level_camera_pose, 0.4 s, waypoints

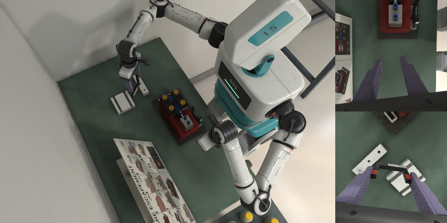R -176 1147 693, 0 100 0, -36 0 -93, 77. L 135 1085 376, -17 96 22, 80 0 61, 40. Base. Camera 2118, -1 91 42, 100 1 0
R456787423500600500464500407077 L534771344483596522580500561040 B500500500

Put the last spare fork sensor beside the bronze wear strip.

R469785427500600500434500425067
